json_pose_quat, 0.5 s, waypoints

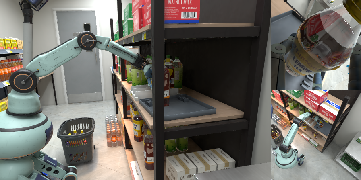R 670 -121 1018, 26 -87 -41, -96 -28 1, 89, tips 0 -48 154, 44 32 151, -45 32 151. Base. Camera 292 -1009 1204, 24 94 -24, 97 -26 -4
{"arm": {"position": [0.670, -0.121, 1.018], "rotation": [0.327, 0.674, -0.501, 0.434], "gripper": 0.089, "thumb": [0.000, -0.048, 0.154], "index": [0.044, 0.032, 0.151], "middle": [-0.045, 0.032, 0.151]}, "base": [0.000, 0.000, 0.000]}

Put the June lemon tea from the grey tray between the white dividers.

{"arm": {"position": [0.665, -0.113, 1.049], "rotation": [0.309, 0.695, -0.470, 0.449], "gripper": 0.074, "thumb": [0.000, -0.019, 0.150], "index": [0.034, 0.016, 0.151], "middle": [-0.034, 0.016, 0.150]}}
